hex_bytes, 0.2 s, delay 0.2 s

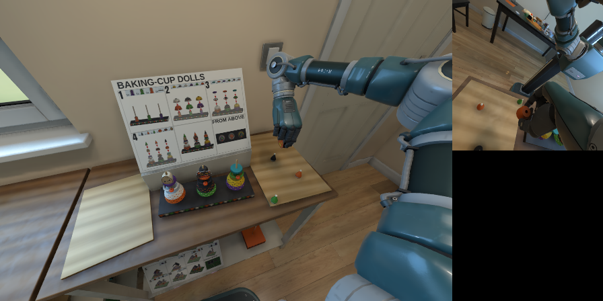R 196 321 386, 4 100 1, 7 0 -100, 14, tips 15 25 124, 16 63 125, 6 44 66, -10 41 59, -22 41 53. Base. Head -14 43. Camera 1280, 0 69 73, 100 0 0

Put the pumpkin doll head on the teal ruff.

78882E7E08147FC62AFFF800800800800800800800800800800800800800800800800800800800800
